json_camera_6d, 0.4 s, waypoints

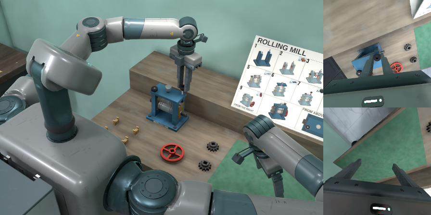R 353 238 1116, 32 67 67, -25 -62 74, 120. L 90 -86 1399, -1 77 64, 69 47 -55, 26. Base. Camera 1008, 1 -77 -64
{"right": {"position": [0.353, 0.238, 1.116], "rotation": [-0.916, 0.400, 0.032, -0.246, -0.621, 0.744], "gripper": 0.120}, "left": {"position": [0.090, -0.086, 1.399], "rotation": [0.724, -0.435, 0.536, 0.690, 0.470, -0.550], "gripper": 0.026}, "base": [0.000, 0.000, 0.000]}

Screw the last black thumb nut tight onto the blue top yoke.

{"right": {"position": [0.353, 0.238, 1.116], "rotation": [-0.916, 0.401, 0.032, -0.246, -0.621, 0.744], "gripper": 0.120}, "left": {"position": [0.088, -0.086, 1.400], "rotation": [0.725, -0.434, 0.535, 0.689, 0.471, -0.551], "gripper": 0.000}, "base": [0.000, 0.000, 0.000]}
